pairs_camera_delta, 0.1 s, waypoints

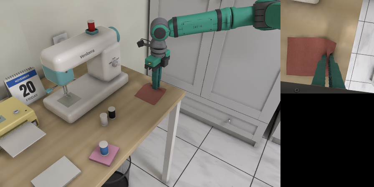R 73 -36 1046, -1 78 62, 60 -50 63, 8. Camera 634, 1 -78 -62

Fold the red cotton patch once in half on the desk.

position x=-1 y=+3 z=+1 rotation rx=-0.1 ry=+0.2 rz=-0.3 grip=-1
